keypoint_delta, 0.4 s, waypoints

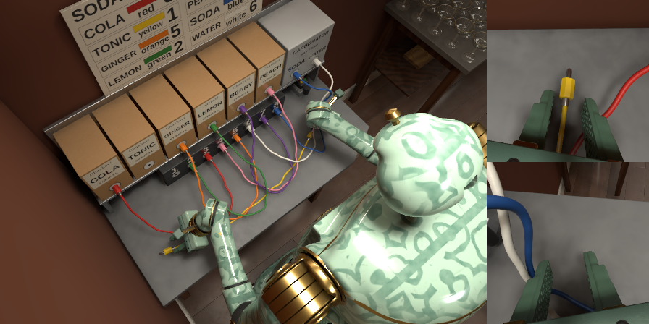R 323 1140 742, 34 76 55, 85 0 -52, 34. L -184 1153 265, -61 76 -22, -35 0 94, 30. Base. Camera 1212, 2 90 43, 100 -2 0

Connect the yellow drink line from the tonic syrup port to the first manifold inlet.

R463508459485500503497500505 L500500500 B500500500
